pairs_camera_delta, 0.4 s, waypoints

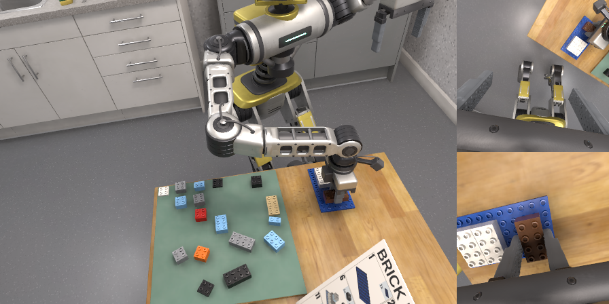R 302 117 924, 12 68 72, 7 72 -69, 30. L 406 -273 794, 12 68 72, -91 37 -19, 110. Base. Camera 823, -13 -68 -72

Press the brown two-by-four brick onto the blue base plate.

R: position x=+1 y=+5 z=+6 rotation rx=-0.1 ry=+0.0 rz=+0.0 grip=-30 | L: position x=+0 y=-1 z=+0 rotation rx=+0.0 ry=-0.4 rz=-0.6 | base forward=+0 left=+0 turn_left=+0.0
